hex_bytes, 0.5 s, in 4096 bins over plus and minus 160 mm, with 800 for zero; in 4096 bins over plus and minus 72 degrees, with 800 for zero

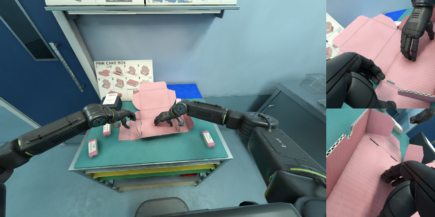R 3 568 403, -2 100 8, -100 -3 8, 81, tips 13 -11 102, 18 89 104, 4 90 105, -11 90 102, -24 88 86. L -172 477 350, 20 98 -1, -39 7 -92, 39, tips 13 -14 104, 18 -65 105, 4 -65 106, -10 -66 102, -23 -68 91. Base. Head -5 46. Camera 1452, 0 72 69, 100 0 0

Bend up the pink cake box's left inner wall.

8008008008008008001858008008008008008008008008008008008008008008005DE9107C97E5794B1682A800800800800800800800800800800800800800800800800800800800800
